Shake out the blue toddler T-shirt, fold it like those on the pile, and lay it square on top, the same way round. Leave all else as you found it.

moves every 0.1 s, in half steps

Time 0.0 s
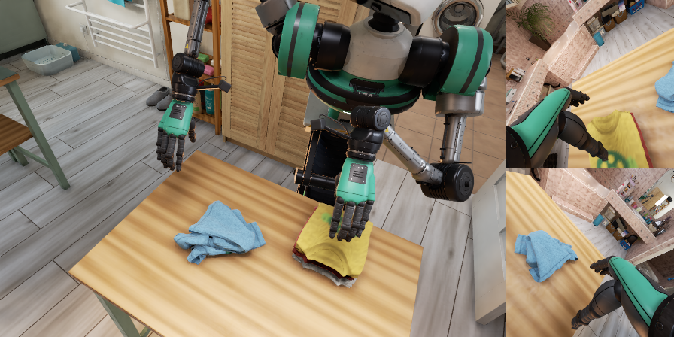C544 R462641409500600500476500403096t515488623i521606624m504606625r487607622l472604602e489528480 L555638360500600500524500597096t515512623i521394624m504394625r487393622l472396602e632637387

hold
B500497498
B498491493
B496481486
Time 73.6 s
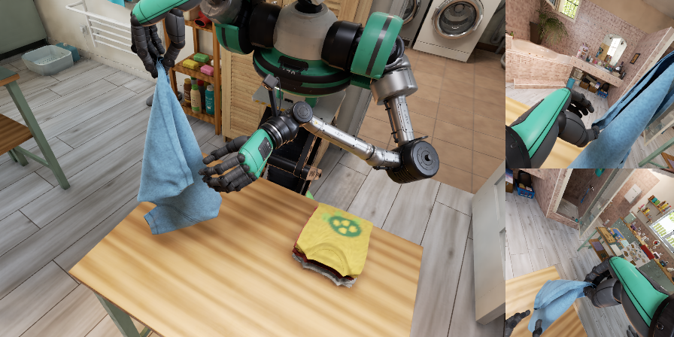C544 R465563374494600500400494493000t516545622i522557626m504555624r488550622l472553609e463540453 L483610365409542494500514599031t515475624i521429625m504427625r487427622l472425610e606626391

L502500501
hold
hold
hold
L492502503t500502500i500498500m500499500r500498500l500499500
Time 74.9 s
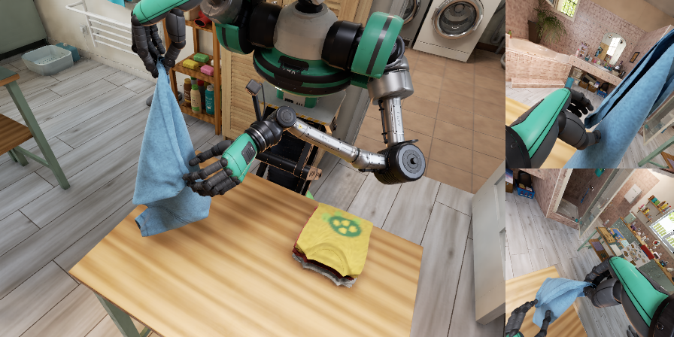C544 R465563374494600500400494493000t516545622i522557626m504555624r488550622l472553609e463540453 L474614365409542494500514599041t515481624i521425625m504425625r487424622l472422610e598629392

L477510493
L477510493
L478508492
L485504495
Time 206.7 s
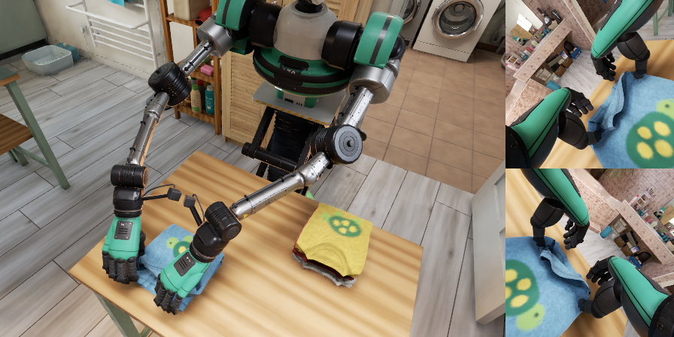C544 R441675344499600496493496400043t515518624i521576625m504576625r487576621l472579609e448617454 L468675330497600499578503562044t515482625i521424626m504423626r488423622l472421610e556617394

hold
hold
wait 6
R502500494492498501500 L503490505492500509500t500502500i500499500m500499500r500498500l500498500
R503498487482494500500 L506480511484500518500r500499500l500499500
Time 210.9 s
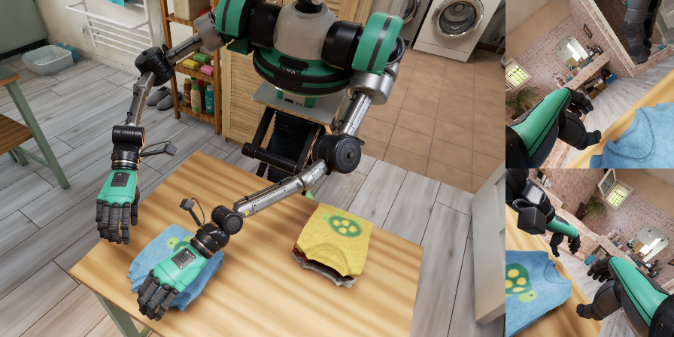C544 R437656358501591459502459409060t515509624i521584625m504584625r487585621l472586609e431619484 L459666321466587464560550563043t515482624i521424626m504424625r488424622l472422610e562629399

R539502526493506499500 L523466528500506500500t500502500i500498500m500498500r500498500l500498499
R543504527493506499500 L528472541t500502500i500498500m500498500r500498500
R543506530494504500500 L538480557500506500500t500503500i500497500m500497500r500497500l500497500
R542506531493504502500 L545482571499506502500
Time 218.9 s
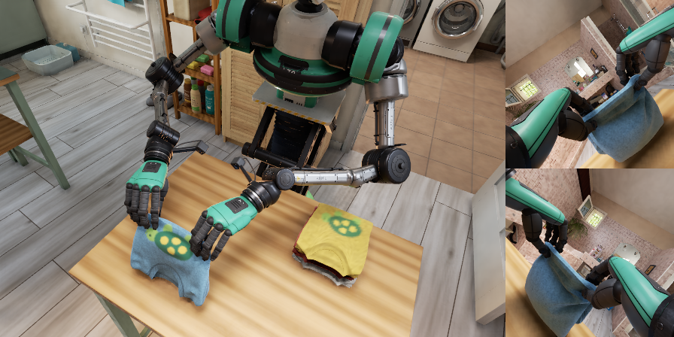C544 R453643354498577436497436423004t516539624i522557626m504557626r487551622l472552610e436629487 L480643339453577458557564552003t516461623i521442626m504444625r487448622l472448610e596638400

R498442466i498484494 L499446470500496500500
R502446473 L502452473
R504452480500498500500 L504456480
R507458485 L506460487e504478480
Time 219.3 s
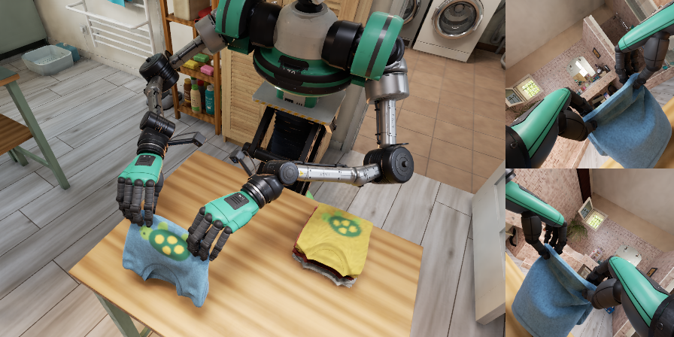C544 R453633348499577436498436423004t516539624i520557626m503557625r487551622l472552610e434623480 L480634334453577457557563552003t515461623i521442626m504444625r487448622l472448609e595633395

R508464488r500498500 L505462491e504480483
R508470491 L507468492e505484485
R505472491 L507472492e505486491
R505476494 L507478495e505490494
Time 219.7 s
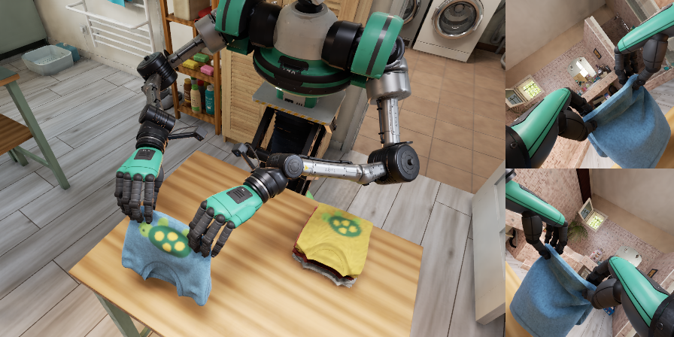C544 R454627346499577436498436423004t516539624i520557626m503556625r487550622l472552610e433620477 L482627332453577457557564552003t515461623i521442626m504444625r487448622l472448609e596630392

R503480497 L505482497e504492495
Le503498497
hold
hold
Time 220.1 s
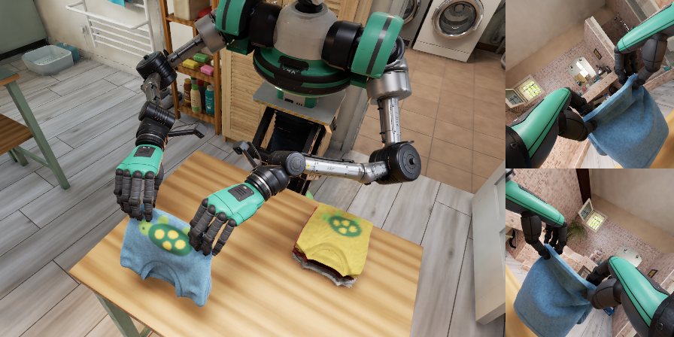C544 R455625346499577436498436423004t516538624i520557626m503556625r487550622l472552610e433619476 L482626332453577457557563552003t515461623i521442626m504444625r487448622l472448609e596629391

hold
hold
hold
hold
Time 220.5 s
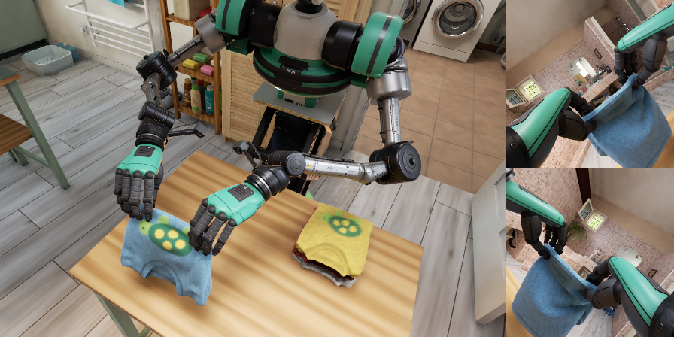C544 R455625346499577436498436423004t516539624i520557626m503556625r487550622l472552610e433619476 L482626332453577457557564552003t515461623i521442626m504444625r487448622l472448609e596629391

hold
hold
hold
hold
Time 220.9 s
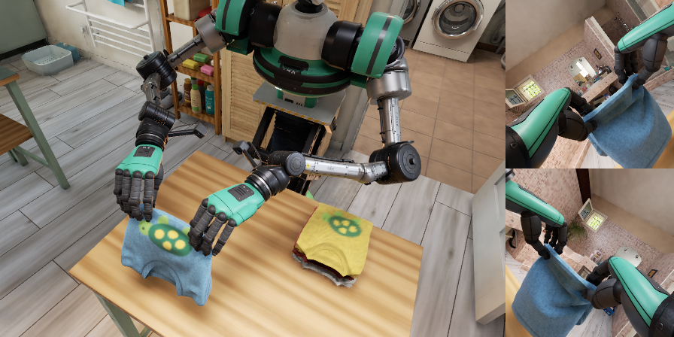C544 R455625346499577436498436423004t516539624i520557626m503556625r487550622l472552610e433619476 L482626332453577457557564552003t515461623i521442626m504444625r487448622l472448609e596629391

hold
hold
hold
hold
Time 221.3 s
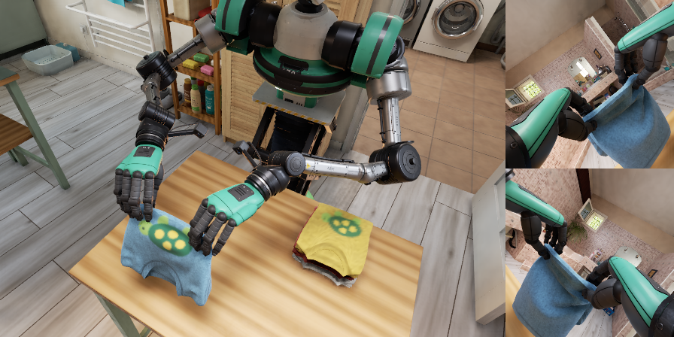C544 R455625346499577436498436423004t516538624i520557626m503556625r487550622l472552610e433619476 L482626332453577457557564552003t515461623i521442626m504444625r487448622l472448609e596629391

hold
hold
B499501500
B497505500
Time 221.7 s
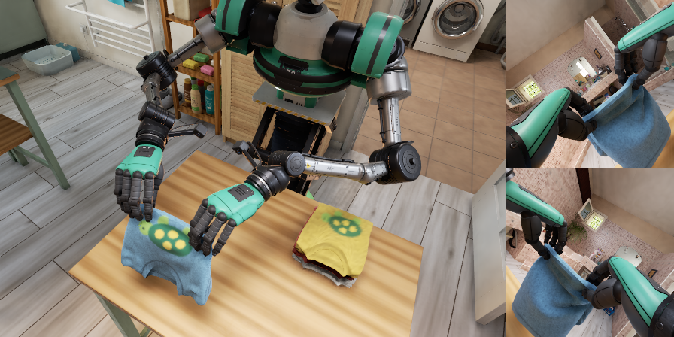C544 R455625346499577436498436423004t516538624i520557626m503556625r487550622l472552610e433619476 L482626332453577457557563552003t515461623i521442626m504444625r487448622l472448609e596629391

L503498500 B494512500
B491520499
B487527499
B484534500
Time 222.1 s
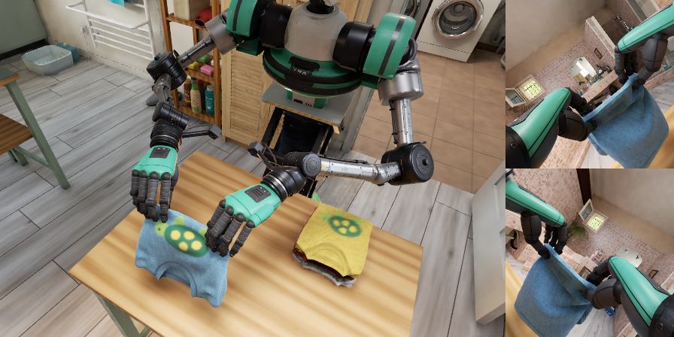C544 R464626346499577436498436423004t516539624i520557626m503556625r487550622l472552610e441619476 L492626331453577457557563552003t515461623i521442626m504444625r487448622l472448609e604629391

B481539500
B479544499
B477547499
B476550500
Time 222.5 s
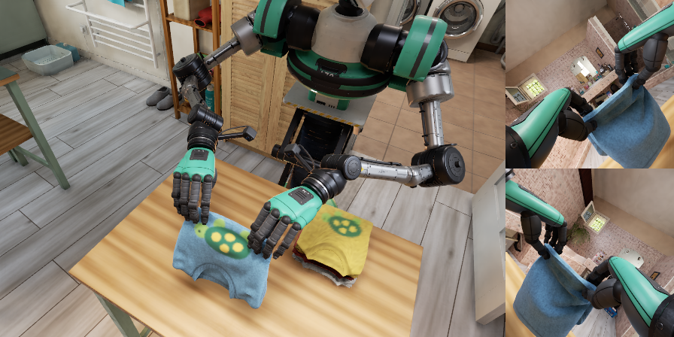C544 R485625345499577436498436423004t516539624i520557626m503556625r487550622l472552610e461619476 L512626331453577457557563552003t515461623i521442626m504444625r487448622l472448609e623629390

B475551500
B475552499
B475552499
B476550499
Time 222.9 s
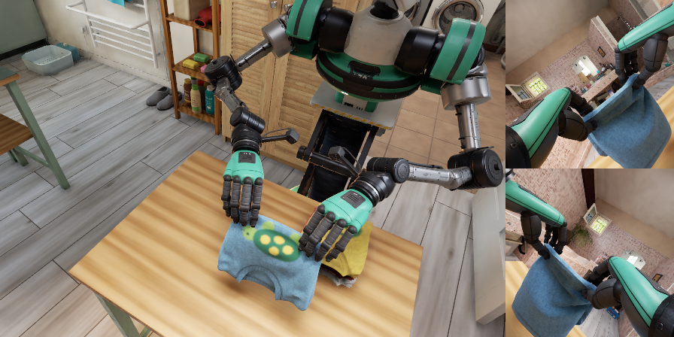C544 R508625344499577436498436423004t516539624i520557626m503556625r487550622l472552610e484619475 L536626330453577457557564552003t515461623i521442626m504444625r487448622l472448609e647629389

B478547499
B480543500
B481539500
R497500500 B484533500
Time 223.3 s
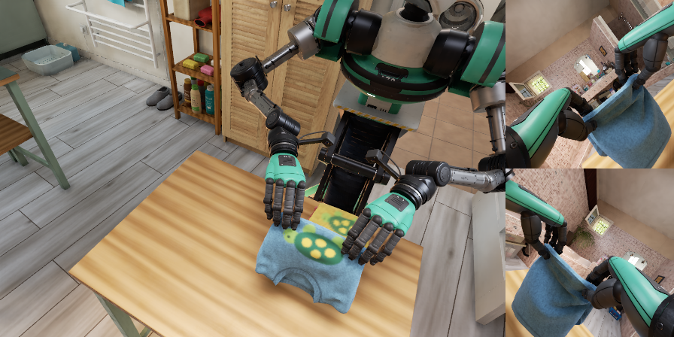C544 R527625343499577436498436423004t516539624i520557626m503556625r487550622l472552610e504619474 L555626329453577457557564552003t515461623i521442626m504444625r487448622l472448609e667629388

B487526499
B491519500
B494512500
hold
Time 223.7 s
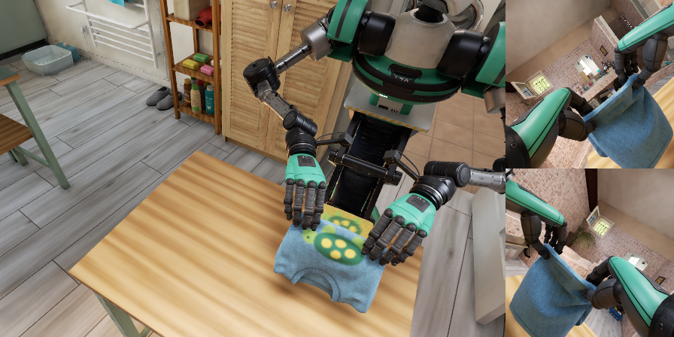C544 R535625343498577436498436423004t516539624i520557626m503556625r487550622l472552610e514619474 L563626329453577457557564552003t515461623i521442626m504444625r487448622l472448609e676629388

hold
hold
hold
hold
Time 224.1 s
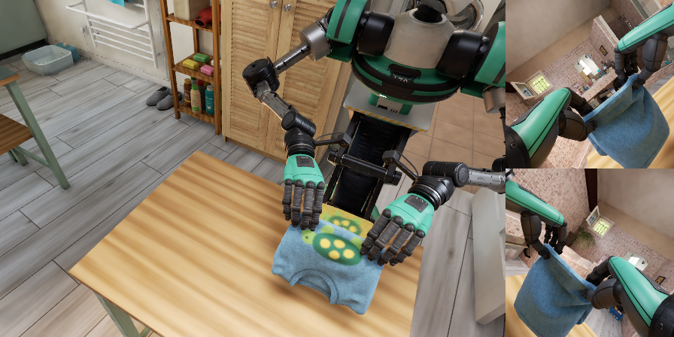C544 R535625343499577436498436423004t516539624i520557626m503556625r487550622l472552610e514619474 L562626329453577457557563552003t515461623i521442626m504444625r487448622l472448609e676629388

hold
hold
hold
hold
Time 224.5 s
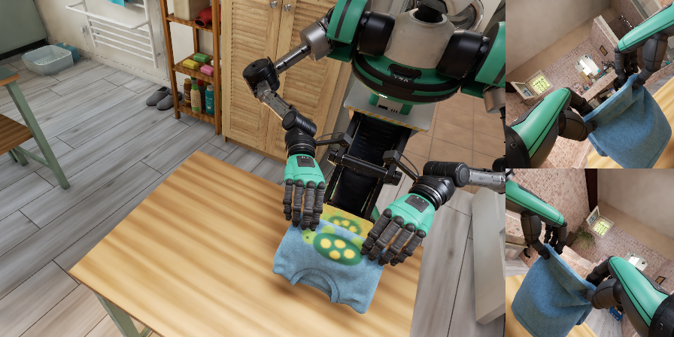C544 R535625343499577436498436423004t516539624i520557626m503556625r487550622l472552610e514619474 L562626329453577457557563552003t515461623i521442626m504444625r487448622l472448609e676629388

hold
hold
hold
hold
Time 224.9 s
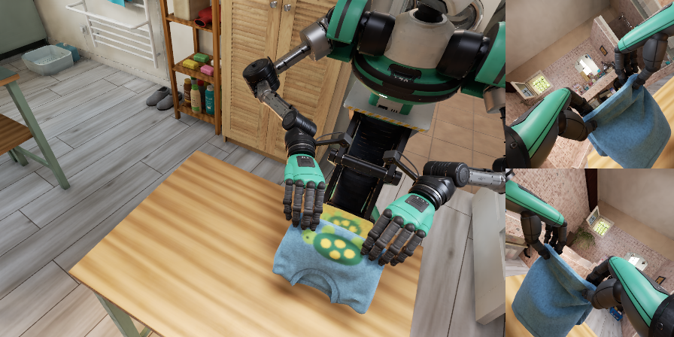C544 R535625343499577436498436423004t516539624i520557626m503556625r487550622l472552610e514619474 L562626329453577457557564552003t515461623i521442626m504444625r487448622l472448609e676629388

hold
hold
hold
hold
hold
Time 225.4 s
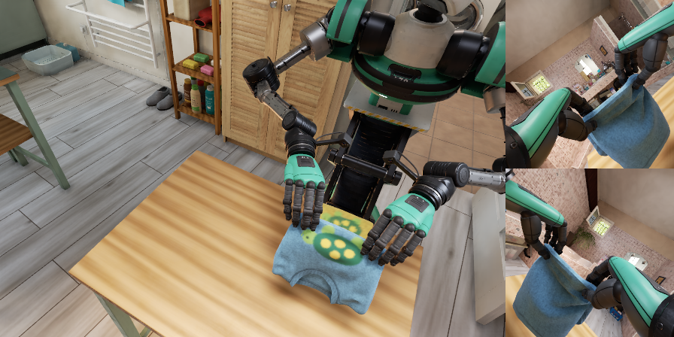C544 R535625343499577436498436423004t516539624i520557626m503556625r487550622l472552610e514619474 L562626329453577457557563552003t515461623i521442626m504444625r487448622l472448609e676629388

R503488508 L506486505
R508478515 L512476510499500502500
R510476522 L516472519
R512482523 L516482524
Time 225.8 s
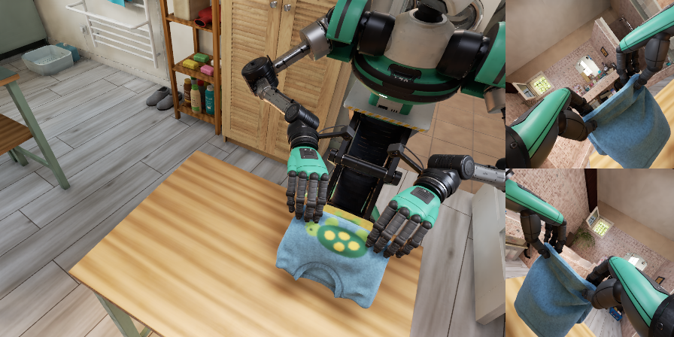C544 R536622346499577436498436423004t516539624i520557626m503556625r487550622l472552610e513618475 L564622332452577457557564552003t516461623i521442626m504444625r487448622l472448609e678628388

R515488529 L518490529
R518492534 L521496531
R521496537 L521498534
R518498534 L521498534r500502499
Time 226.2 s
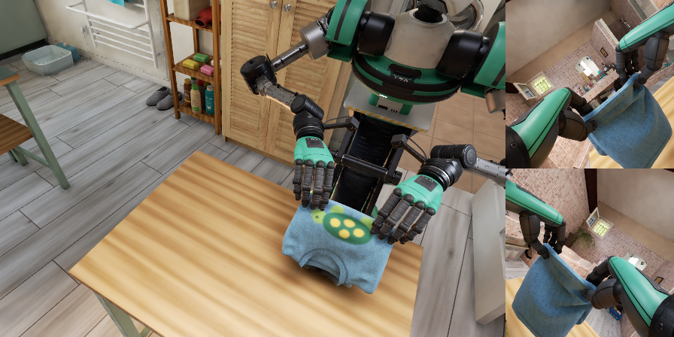C544 R540620353499576436498436424004t516539624i520557626m503556625r487550622l472552610e512619480 L568621338452577457557564552003t516461623i521442626m504444625r487448622l472448609e682630390

R515502526 L516500527
R510502519 L510502519
R507506514 L506504511
R504508511 L505506510
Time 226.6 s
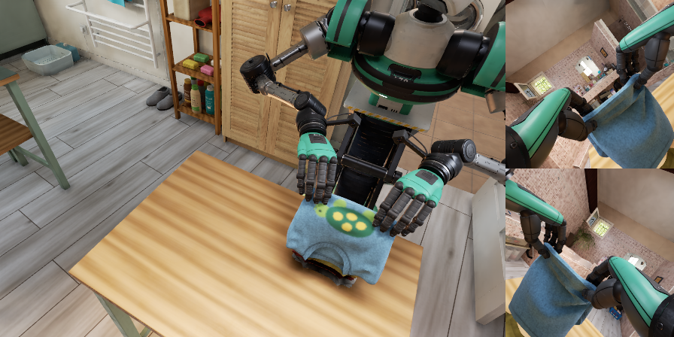C544 R542621357499577436498436424004t516539624i520557626m503556625r487550622l472552610e512621483 L570622342452577457557564552003t516461623i521442626m504444625r487449622l472448609e685631391

R503510508 L505508510
R505510507 L505510507
R503508503
hold
